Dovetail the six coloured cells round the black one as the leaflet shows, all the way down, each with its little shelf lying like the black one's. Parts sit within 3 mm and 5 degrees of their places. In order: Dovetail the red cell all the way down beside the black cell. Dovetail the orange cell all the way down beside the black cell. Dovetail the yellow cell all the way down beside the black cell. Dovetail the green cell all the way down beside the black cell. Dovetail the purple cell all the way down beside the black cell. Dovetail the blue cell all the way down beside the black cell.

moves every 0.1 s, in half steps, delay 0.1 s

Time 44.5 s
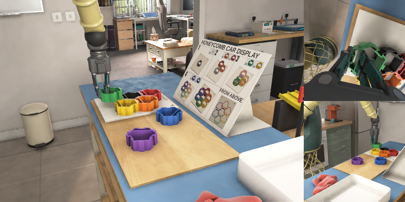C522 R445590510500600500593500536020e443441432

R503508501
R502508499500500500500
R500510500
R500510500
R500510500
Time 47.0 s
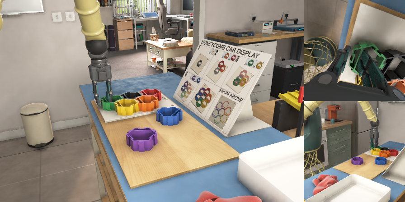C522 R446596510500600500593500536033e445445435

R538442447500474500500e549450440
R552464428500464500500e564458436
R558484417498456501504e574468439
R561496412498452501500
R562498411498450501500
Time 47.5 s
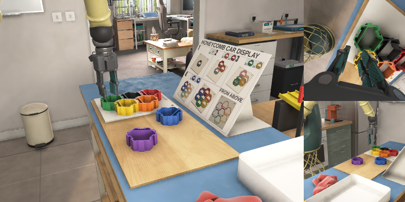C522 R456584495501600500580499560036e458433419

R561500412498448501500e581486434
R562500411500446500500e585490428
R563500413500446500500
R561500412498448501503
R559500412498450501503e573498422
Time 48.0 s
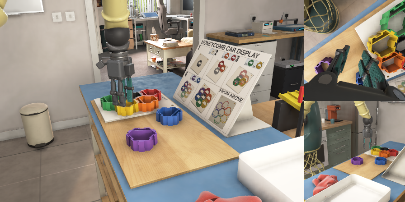C522 R473584471500600501542499591037e479429401

R558504417498456501497e570502423
R556512422498462501500e561506433
R545520436499470498500e544510455
R528526458499478498500
R515524479497488499500
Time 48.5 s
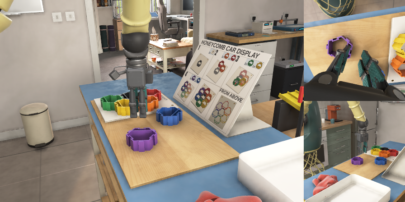C522 R488586450500600501504499600035e496430382

R506512493
hold
R498498501
hold
hold
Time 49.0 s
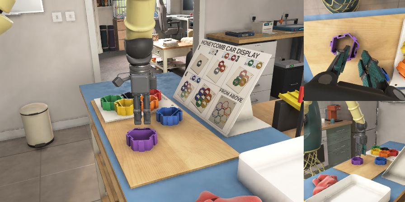C522 R490589447500600500499500600035e498431382

R499520498
R498538496502498499500
R499548498
R500546500500500500500e504526535
R500536500e505524528
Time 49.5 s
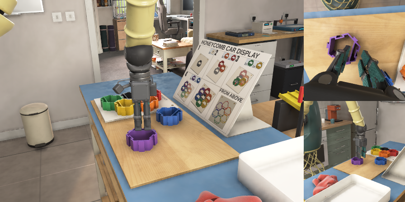C522 R490596446500600500498500600035e497434388

R500524500e501514519
R498512501e498506512
Re498502505
hold
R499498498500500500465
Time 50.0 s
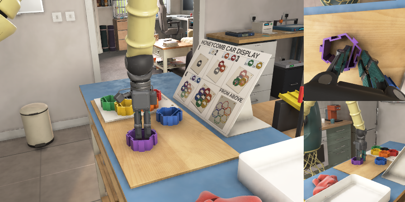C522 R490602447500600500499500600035e498438392

hold
R500500500
hold
hold
R500500500
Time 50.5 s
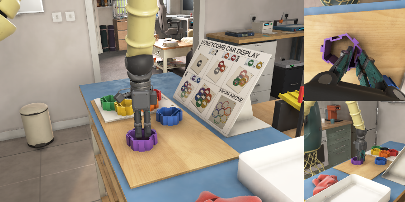C522 R490602446500600500499500600020e498438392

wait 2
R500476500
R499450503500498500500
R495430515500492500500
R492426532500484500500e511482450
R487440562500470500500
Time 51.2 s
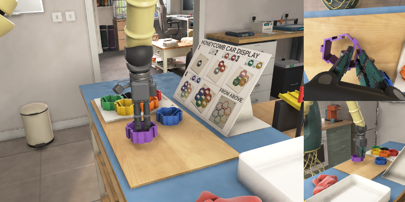C522 R489593447500600500496500600020e497433385

R482462586499458503500
R478482598498450501500
R477494601500444500500e523550545
R475500601503440501500e525558548
R477502601503438501500e521558550
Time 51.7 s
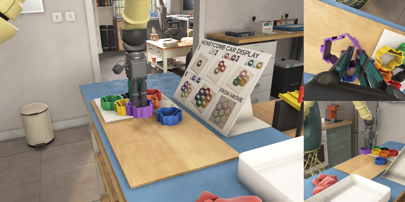C522 R485583469500600499458501591020e502439388

R477502601503434501500e514558553
R475500601503432501500e511562556
R477500601502432499500e506562556
R477500601502432499500
R477502601503434501500
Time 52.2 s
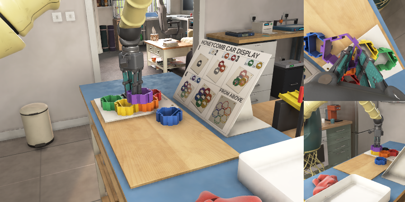C522 R479583496500600499413500549020e506456403

R477500601503436501500
R477500601502438499500e482562562
R476502599502442499500e477564564
R478506592502452499500e471558560
R480508582502460499500
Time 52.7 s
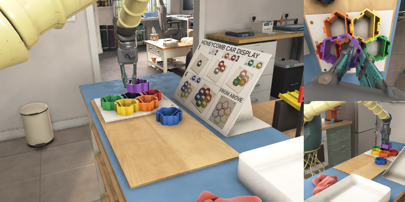C522 R473583523500600499400500493020e502473420

R483510568502468499500
R488512553502476499500
R492516532502484499500
R496516517502492499500
hold
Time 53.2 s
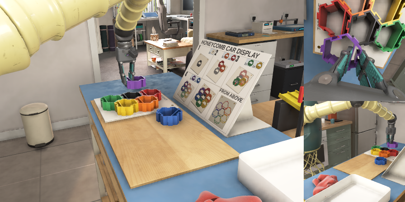C522 R469586540500600499406500466020e495484431

hold
hold
R500500500
hold
R499504498
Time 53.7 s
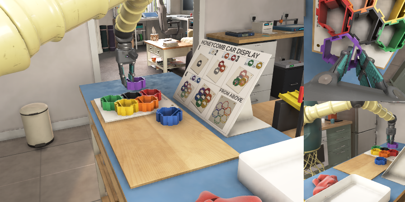C522 R469588541500600500406500465020e494485432

R501506497
R501506497
R500506500
R500506500
R500506500
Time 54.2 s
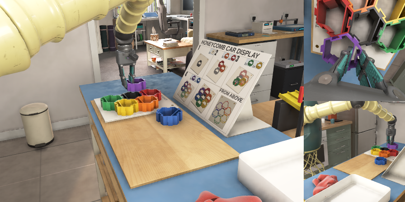C522 R469589540500600500406500465020e495486432

R499506498
R499506498
R499508498
R499510498e506510500
R500512500
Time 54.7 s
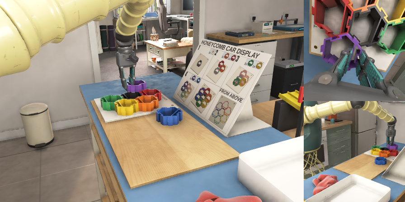C522 R469591540500600500406500465020e495486432

R500512500
R498512501
R498510501
R499510498
R501510497
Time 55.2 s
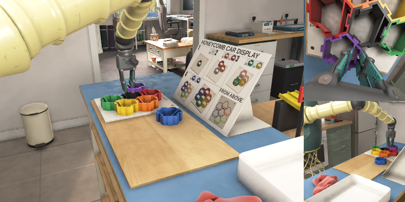C522 R469595540500600500406500465020e495489433

R500510500
R498510501500500500500
R498510501
R500510500
R500508500
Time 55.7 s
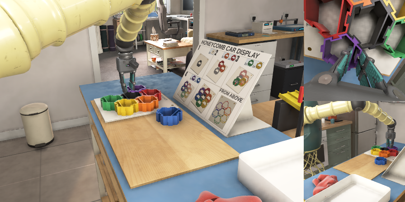C522 R469598540500600500406500465020e495490434

R500508500
hold
hold
hold
R499502498498500501515
R499502498498500501513
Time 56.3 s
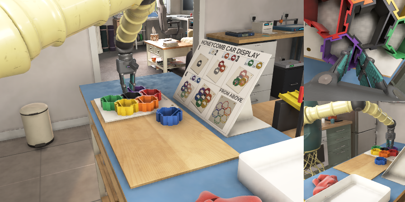C522 R469599540501600500406501465020e495491434

hold
R500500500501500502500
R500486500
R500464500
R505444491500502500503e510470483
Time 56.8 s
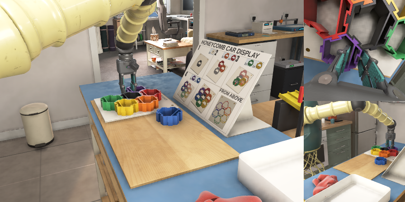C522 R469598540500600500406500465033e495490434

R517434478500508500500e521458467
R536442457500516500507e533452454
R551462435500522500500e544452440
R559482423498526501507e547458437
R561494422498528501500e546464435
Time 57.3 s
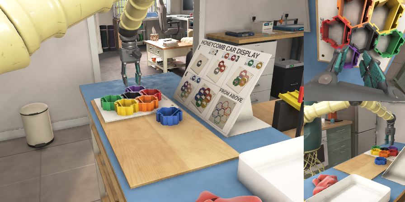C522 R476585531500600501403500475042e502479423

R563500422498532501508e546470433
R562500420498534501500e543472432
R562498420500534500500e539470432
R562500420499534498500e535472433
R563500422497534499500e533474434
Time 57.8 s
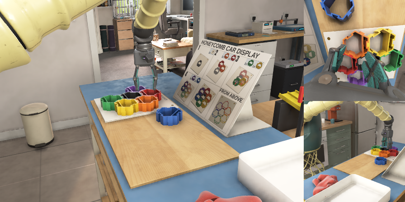C522 R493584510500600501400500504058e514470405

R563500422498534501500e532476432
R561500422498532501505e530478431
R562500420498530501500e527482430
R559504423498528501500e526488433
R555512429500524500497e525492440
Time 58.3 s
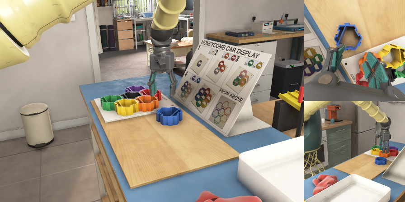C522 R510584488500600501406500534063e522464386

R543520443499518498500e519500457
R528526464497512499500
R514524481498508501500
hold
hold
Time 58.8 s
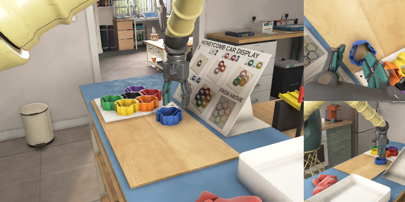C522 R520589475499600500412499548060e527464376

R500498500
hold
R500502500499500498475
R499508498
R497514497
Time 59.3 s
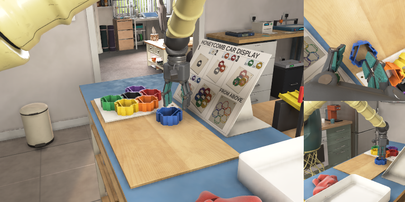C522 R520590475500600500413500549058e527464376

R497518499
R498520501
R498522501
R500526500
R500530500
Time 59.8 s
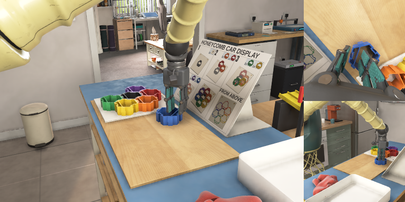C522 R520595475500600500413500549035e527466378

R500528500e508520508
R500522500e506516504
R499514498
R497506499
hold
